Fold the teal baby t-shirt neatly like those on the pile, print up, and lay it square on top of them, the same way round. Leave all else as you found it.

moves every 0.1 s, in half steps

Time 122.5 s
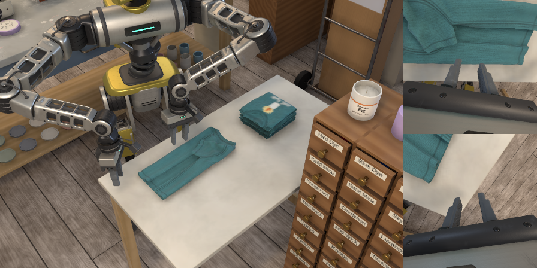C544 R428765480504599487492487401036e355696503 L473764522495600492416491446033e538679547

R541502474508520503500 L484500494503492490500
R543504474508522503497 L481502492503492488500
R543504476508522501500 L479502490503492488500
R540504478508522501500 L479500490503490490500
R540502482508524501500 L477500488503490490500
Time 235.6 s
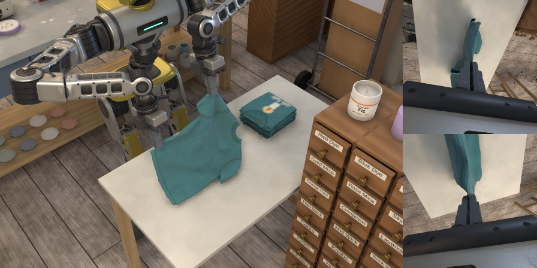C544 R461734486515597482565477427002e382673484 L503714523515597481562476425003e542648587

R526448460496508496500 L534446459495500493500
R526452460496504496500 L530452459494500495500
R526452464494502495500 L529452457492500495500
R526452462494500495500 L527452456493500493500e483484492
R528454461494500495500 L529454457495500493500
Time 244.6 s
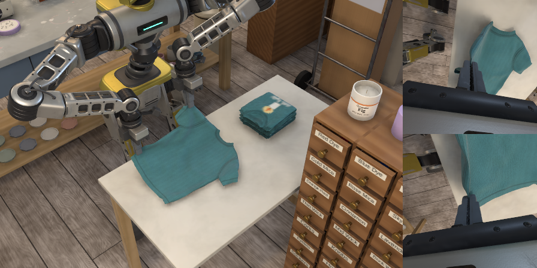C544 R439767512502600497564496423002e376687485 L482748548505600493564491423003e539660575

R491510511504500502500e502502500 L491510513504500502500
R493506507
L498502502
L500500500
hold
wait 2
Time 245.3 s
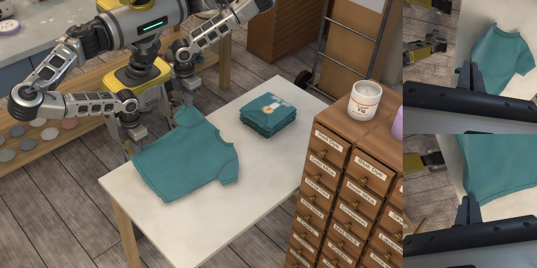C544 R438768513502600498564497423002e376688485 L481749549505600494564493423003e539661574

hold
R500504502 L498506504
R497510506 L493514509
R495514508500502500500 L493518511502500502500
R493516507 L493516509
R495514506 L495516510
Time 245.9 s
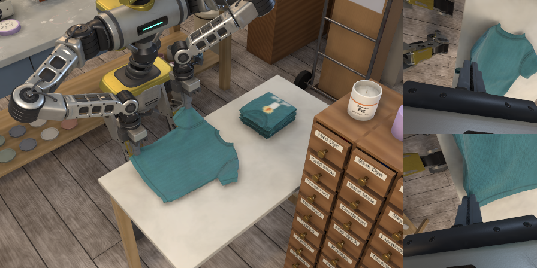C544 R437771514502600498563497422002e376689485 L480752551504600495564494423003e538663573

R495512506500502500500 L497518508
R497512506 L497516506
R498512504500502500500 L498514504502502500500
R498510502 L500512504
R498508502500502500500 L500508502
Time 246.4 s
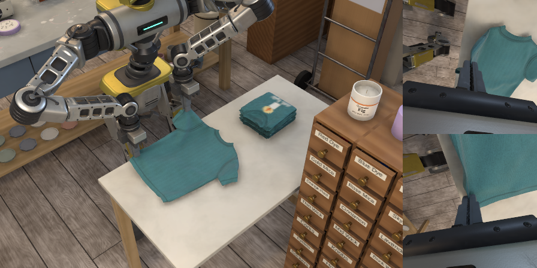C544 R436774516502600498562497422002e376691485 L479756553504600496563494423003e538666571

R498506502 L500504502502500502500
R500502502502502502500 L502502500504498504500
R502498500504502504500 L504500496505498507500
R502496496506502505500 L505496492507498507500
R503498494508502505500 L507494489509496507500
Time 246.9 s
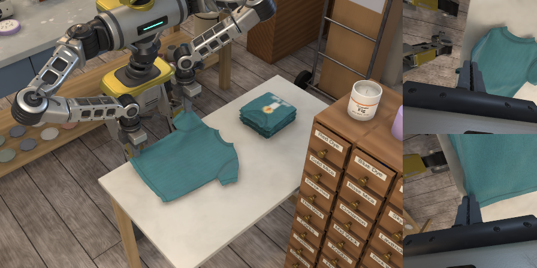C544 R436774516499600500561501420002e377691485 L480756552499600500564500423003e540667573

R503498494508502505500 L512492485509496507500
R505496492508502505500 L516492480509496507500
R507496493508502505500 L518492478509496509500
R507498493507502507500 L518492478509496509500
R507498493507502507500 L518494478509496509500
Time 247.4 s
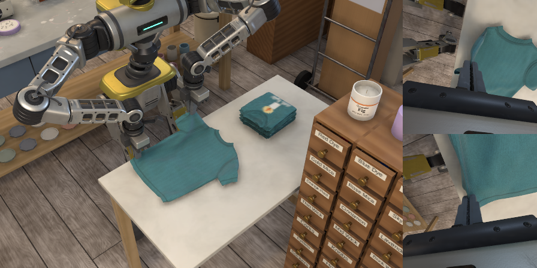C544 R437774514495600507559509420002e379690484 L484754547492599508567511426003e545670577

R505500490509502507500 L519498476509496509500e506510505
R505502490509500507500 L519500476511494511500
R507502491509500507500 L519504476511492511500
R507502491509500507500 L519510474511492511500
R507502491511500507500 L519514472511494511500
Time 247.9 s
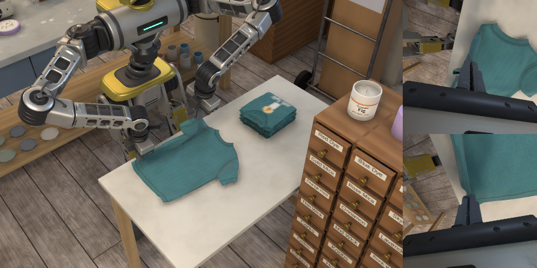C544 R439774511488598517557521420002e383690483 L489755540481596518569526433003e547675578

R507502493511500507500e519498496 L519516470511494511500
R507504493509500507500e519498496 L521518472511492511500
R507504495509500507500e521502496 L521520476511492511500
R507504495509500507500 L518520478509494511500
R505504492509500507500 L516518480509494511500
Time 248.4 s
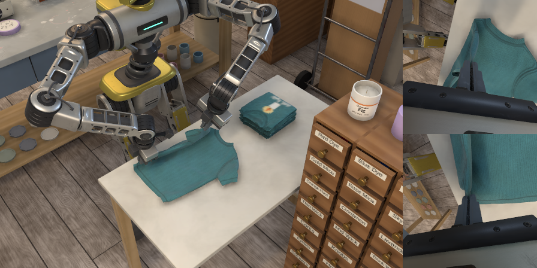C544 R441775509481595526555532423002e388691482 L495760533469591526569541441003e546684576

R505504492508500505500 L514520481509494509500
R505506494508500505500 L512524483507496509500
R504506496508500505500 L512526483507496509500
R505504494506500505500 L512528483507496509500
R505506494506500505500 L510530485505496509500
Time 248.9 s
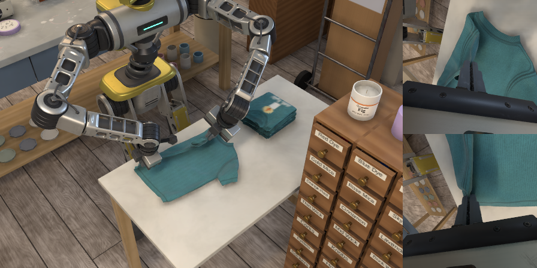C544 R442776508477592533553540426002e392692482 L499767528459586532567552447003e543693573

R502506496508500505500 L509528487505496507500
R503506494506500505500 L509528489505496507500
R503506494506500505500 L507528489505496507500
R502506496 L507528491505496507500
R502506498504500502500 L507524493504496504500
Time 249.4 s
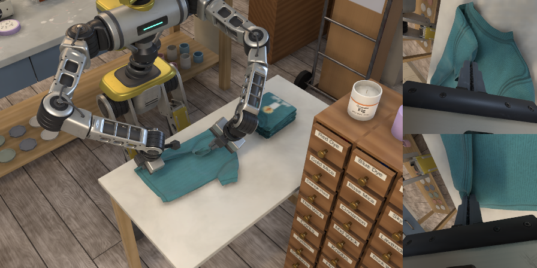C544 R443778506473589538552546428002e395694481 L501775524452581535565559453003e539701570

R500504498 L504514496502498502500
hold
hold
hold
R502498498
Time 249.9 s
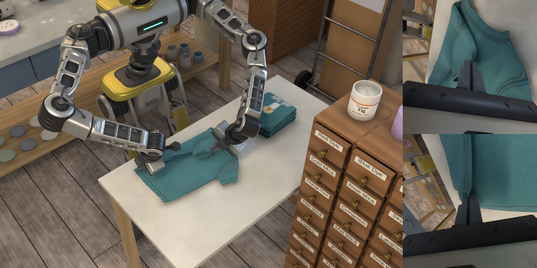C544 R443778506472588539551547428002e396695481 L501776524451580535565560454003e538703570

R503496494
R505496490
R505496488
R507498489
R507500489
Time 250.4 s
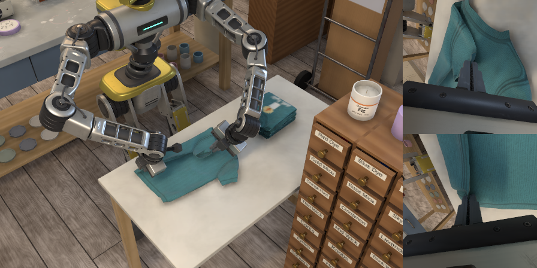C544 R445777503472588539551547428002e396694481 L501776524451580535565560454003e538703570

R507502489
R505502490
R503504492
R501504494
R500502496
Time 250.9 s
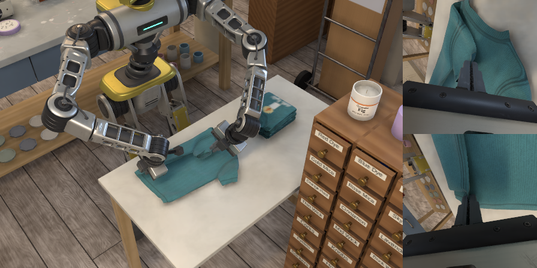C544 R446778501472588539551547428002e398695481 L501776524451580535565560454003e538703570

hold
hold
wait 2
R500500500500500500515 L500500500500500502515
R500500500500500500507 L500500500500500502506
hold
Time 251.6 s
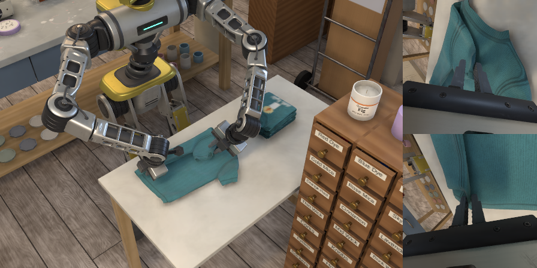C544 R446778501472588539551547428009e398695481 L502776524450580535565561454008e538703570

hold
R500500500500500500507 L500500500500500500507
hold
hold
R500498500 L500498500
R500494498 L502496498500500498500
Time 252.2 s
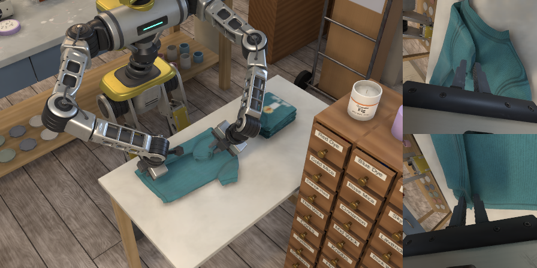C544 R446778501472588539551547428016e398695481 L502776524450580535565561454015e538703570

R503492494 L507492495
R503492494500500500504 L509490493500500498505
R505490492 L511488491
R507486487498500500500 L511488491498500498500
R508484485498500498500 L511486491496500498500
